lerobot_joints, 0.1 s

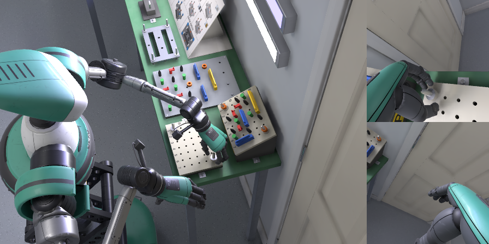R joints 101 84 -71 144 -99 87 -120, 350 -224 340, 0 0 -100, 100 0 0, 96, tips 15 -12 123, 21 106 124, 4 106 125, -13 107 122, -28 104 102. L joints 34 31 -46 96 47 -60 -5, 494 63 29, 0 -1 -100, -69 73 0, 34, tips 15 -22 124, 24 -71 125, 7 -71 125, -10 -40 66, -21 -39 59. Torso joints 332. Base. Camera 336 -831 1652, 4 55 -84, 99 -14 -4
{"right_j1.pos": 101.3, "right_j2.pos": 83.7, "right_j3.pos": -71.1, "right_j4.pos": 143.8, "right_j5.pos": -99.2, "right_j6.pos": 87.0, "right_j7.pos": -120.1, "right_grip.pos": 100, "right_thumb_x.pos": 14.9, "right_thumb_y.pos": -12.0, "right_thumb_z.pos": 123.1, "right_index_x.pos": 21.1, "right_index_y.pos": 105.7, "right_index_z.pos": 124.2, "right_middle_x.pos": 3.9, "right_middle_y.pos": 106.2, "right_middle_z.pos": 125.3, "right_ring_x.pos": -12.5, "right_ring_y.pos": 106.7, "right_ring_z.pos": 121.6, "right_little_x.pos": -28.2, "right_little_y.pos": 104.4, "right_little_z.pos": 102.2, "left_j1.pos": 33.8, "left_j2.pos": 31.1, "left_j3.pos": -45.9, "left_j4.pos": 95.8, "left_j5.pos": 46.7, "left_j6.pos": -59.7, "left_j7.pos": -5.3, "left_grip.pos": 35, "left_thumb_x.pos": 15.2, "left_thumb_y.pos": -22.4, "left_thumb_z.pos": 124.3, "left_index_x.pos": 23.7, "left_index_y.pos": -71.0, "left_index_z.pos": 125.2, "left_middle_x.pos": 6.7, "left_middle_y.pos": -71.1, "left_middle_z.pos": 125.1, "left_ring_x.pos": -9.8, "left_ring_y.pos": -40.4, "left_ring_z.pos": 65.7, "left_little_x.pos": -21.5, "left_little_y.pos": -38.9, "left_little_z.pos": 59.4, "t1.pos": 331.6, "forward.pos": 0.0, "left.pos": 0.0, "turn_left.pos": 0.0}

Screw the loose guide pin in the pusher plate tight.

{"right_j1.pos": 101.3, "right_j2.pos": 83.7, "right_j3.pos": -71.0, "right_j4.pos": 143.8, "right_j5.pos": -99.3, "right_j6.pos": 87.0, "right_j7.pos": -120.1, "right_grip.pos": 100, "right_thumb_x.pos": 14.9, "right_thumb_y.pos": -11.9, "right_thumb_z.pos": 123.1, "right_index_x.pos": 21.1, "right_index_y.pos": 105.6, "right_index_z.pos": 124.3, "right_middle_x.pos": 3.9, "right_middle_y.pos": 106.2, "right_middle_z.pos": 125.3, "right_ring_x.pos": -12.6, "right_ring_y.pos": 106.7, "right_ring_z.pos": 121.6, "right_little_x.pos": -28.2, "right_little_y.pos": 104.3, "right_little_z.pos": 102.2, "left_j1.pos": 27.5, "left_j2.pos": 25.7, "left_j3.pos": -44.0, "left_j4.pos": 101.9, "left_j5.pos": 17.6, "left_j6.pos": -68.2, "left_j7.pos": 30.5, "left_grip.pos": 29, "left_thumb_x.pos": 15.2, "left_thumb_y.pos": -27.4, "left_thumb_z.pos": 124.3, "left_index_x.pos": 23.7, "left_index_y.pos": -66.0, "left_index_z.pos": 125.2, "left_middle_x.pos": 6.7, "left_middle_y.pos": -66.1, "left_middle_z.pos": 125.1, "left_ring_x.pos": -9.8, "left_ring_y.pos": -40.5, "left_ring_z.pos": 65.6, "left_little_x.pos": -21.3, "left_little_y.pos": -38.9, "left_little_z.pos": 59.5, "t1.pos": 331.6, "forward.pos": 0.0, "left.pos": 0.1, "turn_left.pos": 0.0}
